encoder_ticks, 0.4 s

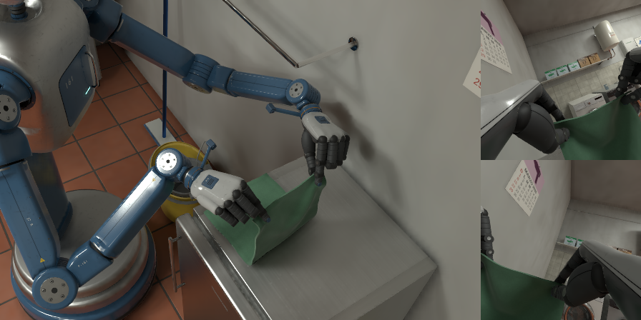R joints 27 33 -36 126 -35 -82 76, 782 -260 1070, 80 -16 -58, 46 -46 76, 0, tips 22 49 178, 24 70 177, 9 64 89, -14 61 79, -32 60 72. L joints 52 13 -33 74 88 -44 -32, 910 -98 1071, 19 -72 -67, -49 52 -70, 0, tips 18 -46 176, 25 -66 176, 9 -64 89, -14 -61 80, -32 -59 73. Torso joints 364. Camera 846 -1044 2176, -11 65 -75, 98 22 4
2360,2419,1633,3478,1645,1116,2915,0,22,49,178,24,70,177,9,64,89,-14,61,79,-32,60,72,2638,2193,1669,2896,3049,1544,1683,0,18,-46,176,25,-66,176,9,-64,89,-14,-61,80,-32,-59,73,364

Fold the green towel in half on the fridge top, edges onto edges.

2356,2420,1636,3472,1645,1125,2920,0,23,68,172,27,56,172,9,64,89,-15,62,79,-31,60,72,2645,2179,1670,2874,3050,1545,1671,0,24,-70,168,29,-43,165,9,-64,89,-15,-61,80,-31,-59,73,364
